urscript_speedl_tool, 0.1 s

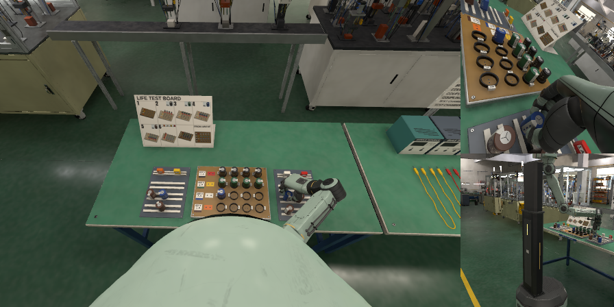R 278 906 394, 0 100 0, -62 1 78, 25, tips 20 34 148, 31 78 150, 7 79 150, -14 50 69. Base. Head 0 55. Camera 978, 0 82 57, 100 0 0

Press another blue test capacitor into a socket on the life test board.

speedl(in_tool([0.018, 0.022, -0.153, 0.00, -0.01, 0.18]), a=5)
rq_move(231)
set_thumb([0.000, 0.000, 0.000])
set_index([0.000, 0.000, 0.000])
set_middle([0.000, 0.000, 0.000])
set_ring([0.000, 0.000, 0.000])
set_base([0.000, 0.000, 0.00])
set_head([0.00, 0.00])
